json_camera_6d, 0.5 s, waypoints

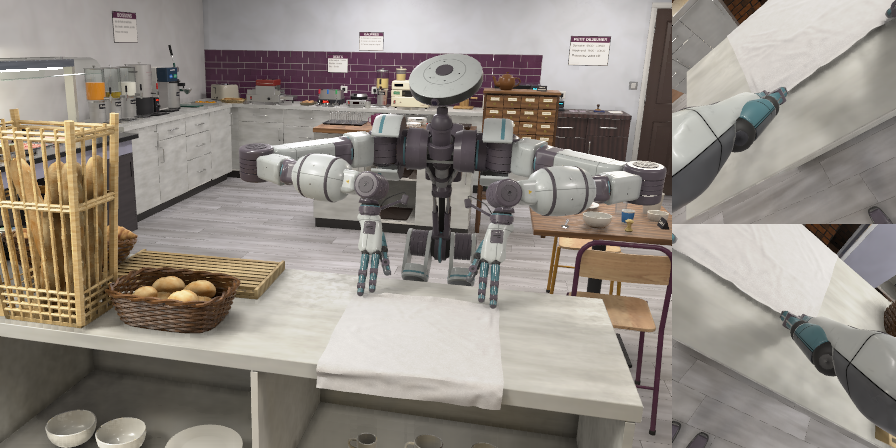R 114 138 1953, 7 83 56, -23 56 -80, 36, tips 73 128 92, 38 177 119, 7 191 124. L 439 162 1883, 6 83 55, 23 -55 80, 35, tips 73 -128 92, 38 -177 120, 6 -189 127. Camera 1599, 1 -96 -27
{"right": {"position": [0.114, 0.138, 1.953], "rotation": [0.971, 0.073, -0.228, -0.230, 0.558, -0.797], "gripper": 0.036, "thumb": [0.073, 0.128, 0.092], "index": [0.038, 0.177, 0.119], "middle": [0.007, 0.191, 0.124]}, "left": {"position": [0.439, 0.162, 1.883], "rotation": [-0.970, -0.077, 0.230, 0.234, -0.547, 0.804], "gripper": 0.035, "thumb": [0.073, -0.128, 0.092], "index": [0.038, -0.177, 0.120], "middle": [0.006, -0.189, 0.127]}}

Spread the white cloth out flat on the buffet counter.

{"right": {"position": [0.126, 0.126, 2.005], "rotation": [0.971, 0.073, -0.229, -0.228, 0.575, -0.786], "gripper": 0.034, "thumb": [0.073, 0.128, 0.091], "index": [0.038, 0.177, 0.119], "middle": [0.006, 0.187, 0.130]}, "left": {"position": [0.452, 0.149, 1.933], "rotation": [-0.970, -0.078, 0.229, 0.232, -0.568, 0.789], "gripper": 0.034, "thumb": [0.073, -0.128, 0.091], "index": [0.038, -0.177, 0.120], "middle": [0.007, -0.186, 0.130]}}
